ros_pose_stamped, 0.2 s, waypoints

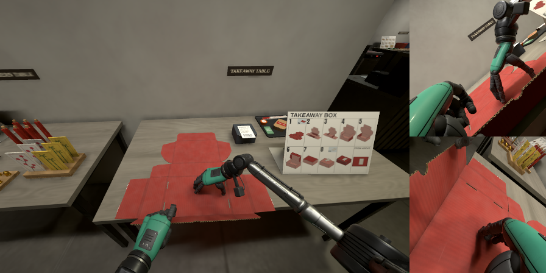R 444 -61 796, 1 3 -100, 18 98 3, 96, tips 15 -10 123, 21 106 124, 4 106 126, -13 107 122, -28 104 102. L 317 78 854, 54 -20 -82, -76 29 -58, 19, tips 16 -23 106, 17 -71 108, 6 -44 74, -10 -40 66, -22 -39 60. Base. Head -5 35. Camera 117 -8 1367, 77 -7 -63, -9 -100 1
right_pose: {position: {x: 0.4440, y: -0.0609, z: 0.7957}, orientation: {x: 0.090, y: 0.996, z: 0.014, w: 0.005}}
right_gripper: {position: 0.0960}
right_thumb: {thumb_x: 0.0154, thumb_y: -0.0101, thumb_z: 0.1225}
right_index: {index_x: 0.0210, index_y: 0.1059, index_z: 0.1242}
right_middle: {middle_x: 0.0044, middle_y: 0.1065, middle_z: 0.1258}
right_ring: {ring_x: -0.0125, ring_y: 0.1067, ring_z: 0.1216}
right_little: {little_x: -0.0281, little_y: 0.1044, little_z: 0.1022}
left_pose: {position: {x: 0.3166, y: 0.0781, z: 0.8541}, orientation: {x: -0.543, y: 0.784, z: -0.249, w: 0.172}}
left_gripper: {position: 0.0189}
left_thumb: {thumb_x: 0.0164, thumb_y: -0.0233, thumb_z: 0.1063}
left_index: {index_x: 0.0168, index_y: -0.0708, index_z: 0.1079}
left_middle: {middle_x: 0.0062, middle_y: -0.0436, middle_z: 0.0742}
left_ring: {ring_x: -0.0099, ring_y: -0.0400, ring_z: 0.0661}
left_little: {little_x: -0.0217, little_y: -0.0390, little_z: 0.0599}
base: {forward: 0.0000, left: 0.0000, turn_left: 0.000}
head: {pan: -0.086, tilt: 0.612}

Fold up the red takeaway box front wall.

right_pose: {position: {x: 0.4483, y: -0.0636, z: 0.7984}, orientation: {x: 0.089, y: 0.996, z: 0.004, w: 0.000}}
right_gripper: {position: 0.0943}
right_thumb: {thumb_x: 0.0157, thumb_y: -0.0070, thumb_z: 0.1231}
right_index: {index_x: 0.0211, index_y: 0.1056, index_z: 0.1242}
right_middle: {middle_x: 0.0042, middle_y: 0.0984, middle_z: 0.1267}
right_ring: {ring_x: -0.0126, ring_y: 0.1067, ring_z: 0.1216}
right_little: {little_x: -0.0282, little_y: 0.1043, little_z: 0.1022}
left_pose: {position: {x: 0.3216, y: 0.0770, z: 0.8485}, orientation: {x: -0.543, y: 0.784, z: -0.249, w: 0.171}}
left_gripper: {position: 0.0184}
left_thumb: {thumb_x: 0.0163, thumb_y: -0.0234, thumb_z: 0.1063}
left_index: {index_x: 0.0167, index_y: -0.0702, index_z: 0.1074}
left_middle: {middle_x: 0.0062, middle_y: -0.0436, middle_z: 0.0736}
left_ring: {ring_x: -0.0100, ring_y: -0.0401, ring_z: 0.0654}
left_little: {little_x: -0.0215, little_y: -0.0390, little_z: 0.0599}
base: {forward: 0.0000, left: 0.0001, turn_left: 0.000}
